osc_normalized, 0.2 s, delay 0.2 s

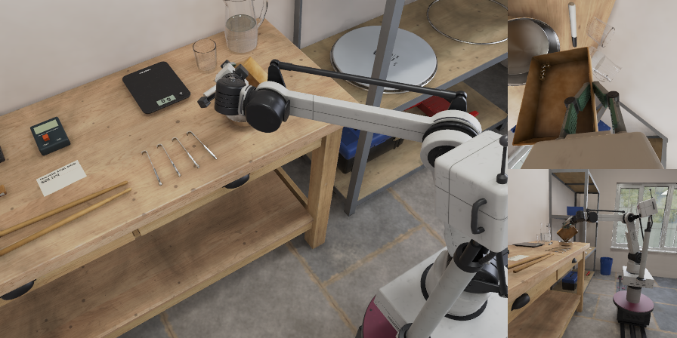R 774 303 1084, 80 -45 -40, 59 42 69, 3. Camera -201 778 1958, 55 -30 -78, -51 -86 -4

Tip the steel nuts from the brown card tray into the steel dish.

[-0.017, 0.034, -0.007, -0.077, -0.026, 0.011, 1.00]
